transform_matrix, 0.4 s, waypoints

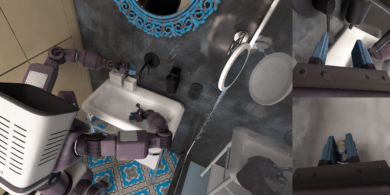R 685 -212 765, -15 88 -45, 99 16 0, 21. L 823 -149 1122, 43 -88 -20, -90 -44 0, 50. Camera -47 -605 1866, 64 25 -72, 43 -90 7
right matrix: -0.076 0.986 -0.146 0.685 0.444 0.164 0.881 -0.212 0.893 0.002 -0.450 0.765; gripper: 0.021
left matrix: 0.088 -0.897 0.433 0.823 -0.182 -0.442 -0.878 -0.149 0.979 -0.002 -0.202 1.122; gripper: 0.050

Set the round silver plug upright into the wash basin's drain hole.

right matrix: -0.074 0.987 -0.145 0.685 0.446 0.163 0.880 -0.212 0.892 0.001 -0.452 0.760; gripper: 0.000
left matrix: 0.089 -0.897 0.433 0.823 -0.182 -0.442 -0.878 -0.149 0.979 -0.001 -0.203 1.121
